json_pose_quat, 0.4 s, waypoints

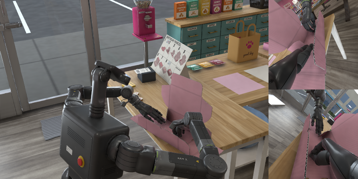R 519 -55 776, 4 11 -99, 29 95 12, 0, tips 12 48 122, 21 47 124, 4 51 124, -12 51 121, -28 53 109. L 512 179 755, 4 -8 -100, -45 89 -9, 30, tips 55 -104 74, 27 -143 97, 5 -155 101, -17 -142 101, -40 -123 85. Base. Camera -462 -968 1738, 55 70 -45, 77 -64 -5
{"right": {"position": [0.519, -0.055, 0.776], "rotation": [0.010, 0.149, 0.987, 0.059], "gripper": 0.000, "thumb": [0.012, 0.048, 0.122], "index": [0.021, 0.047, 0.124], "middle": [0.004, 0.051, 0.124], "ring": [-0.012, 0.051, 0.121], "little": [-0.028, 0.053, 0.109]}, "left": {"position": [0.512, 0.179, 0.755], "rotation": [0.011, -0.234, 0.971, -0.042], "gripper": 0.030, "thumb": [0.055, -0.104, 0.074], "index": [0.027, -0.143, 0.097], "middle": [0.005, -0.155, 0.101], "ring": [-0.017, -0.142, 0.101], "little": [-0.040, -0.123, 0.085]}, "base": [0.000, 0.000, 0.000]}

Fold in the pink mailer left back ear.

{"right": {"position": [0.518, -0.056, 0.763], "rotation": [0.008, 0.148, 0.988, 0.052], "thumb": [0.019, 0.073, 0.107], "index": [0.019, 0.032, 0.117], "middle": [0.005, 0.043, 0.121]}, "left": {"position": [0.508, 0.233, 0.755], "rotation": [0.009, -0.180, 0.983, -0.044], "thumb": [0.056, -0.104, 0.075], "middle": [0.004, -0.154, 0.101], "ring": [-0.017, -0.145, 0.097]}}
